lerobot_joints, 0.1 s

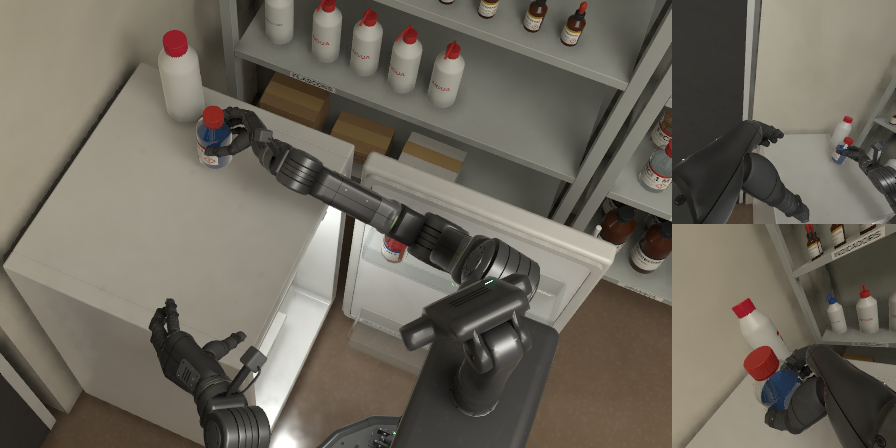R joints 22 29 -4 96 -5 -53 109, 627 -401 952, 86 26 -44, 30 -96 0, 61, tips 15 8 125, 21 84 125, 4 85 125, -13 84 121, -28 82 110. L joints 55 27 -27 137 47 -89 85, 411 30 1169, 17 -76 -62, -98 -7 -19, 96, tips 15 12 123, 21 -106 124, 4 -106 125, -13 -107 122, -28 -104 102. Torso joints 303. Camera 89 436 2445, 14 -45 -88, -92 -39 5
{"right_j1.pos": 22.5, "right_j2.pos": 29.0, "right_j3.pos": -4.4, "right_j4.pos": 96.2, "right_j5.pos": -4.5, "right_j6.pos": -53.3, "right_j7.pos": 108.5, "right_grip.pos": 64, "right_thumb_x.pos": 15.1, "right_thumb_y.pos": 8.2, "right_thumb_z.pos": 124.7, "right_index_x.pos": 21.0, "right_index_y.pos": 83.7, "right_index_z.pos": 125.4, "right_middle_x.pos": 3.7, "right_middle_y.pos": 85.0, "right_middle_z.pos": 124.9, "right_ring_x.pos": -12.8, "right_ring_y.pos": 83.6, "right_ring_z.pos": 121.3, "right_little_x.pos": -27.5, "right_little_y.pos": 81.7, "right_little_z.pos": 109.6, "left_j1.pos": 54.9, "left_j2.pos": 27.2, "left_j3.pos": -26.5, "left_j4.pos": 136.9, "left_j5.pos": 46.5, "left_j6.pos": -89.4, "left_j7.pos": 85.4, "left_grip.pos": 100, "left_thumb_x.pos": 15.0, "left_thumb_y.pos": 12.0, "left_thumb_z.pos": 123.1, "left_index_x.pos": 21.1, "left_index_y.pos": -105.6, "left_index_z.pos": 124.2, "left_middle_x.pos": 4.0, "left_middle_y.pos": -106.2, "left_middle_z.pos": 125.3, "left_ring_x.pos": -12.6, "left_ring_y.pos": -106.9, "left_ring_z.pos": 121.5, "left_little_x.pos": -28.1, "left_little_y.pos": -104.4, "left_little_z.pos": 102.2, "t1.pos": 302.8}

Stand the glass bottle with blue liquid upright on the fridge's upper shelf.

{"right_j1.pos": 21.2, "right_j2.pos": 29.9, "right_j3.pos": -3.9, "right_j4.pos": 97.9, "right_j5.pos": -3.2, "right_j6.pos": -53.5, "right_j7.pos": 108.1, "right_grip.pos": 48, "right_thumb_x.pos": 17.7, "right_thumb_y.pos": 56.1, "right_thumb_z.pos": 110.8, "right_index_x.pos": 20.2, "right_index_y.pos": 58.4, "right_index_z.pos": 120.7, "right_middle_x.pos": 4.5, "right_middle_y.pos": 68.9, "right_middle_z.pos": 121.9, "right_ring_x.pos": -11.8, "right_ring_y.pos": 74.9, "right_ring_z.pos": 120.3, "right_little_x.pos": -27.6, "right_little_y.pos": 81.8, "right_little_z.pos": 109.6, "left_j1.pos": 54.9, "left_j2.pos": 27.3, "left_j3.pos": -26.5, "left_j4.pos": 136.9, "left_j5.pos": 46.5, "left_j6.pos": -89.4, "left_j7.pos": 85.5, "left_grip.pos": 100, "left_thumb_x.pos": 15.0, "left_thumb_y.pos": 11.9, "left_thumb_z.pos": 123.1, "left_index_x.pos": 21.1, "left_index_y.pos": -105.6, "left_index_z.pos": 124.2, "left_middle_x.pos": 4.0, "left_middle_y.pos": -106.2, "left_middle_z.pos": 125.3, "left_ring_x.pos": -12.6, "left_ring_y.pos": -106.9, "left_ring_z.pos": 121.5, "left_little_x.pos": -28.1, "left_little_y.pos": -104.4, "left_little_z.pos": 102.2, "t1.pos": 302.9}
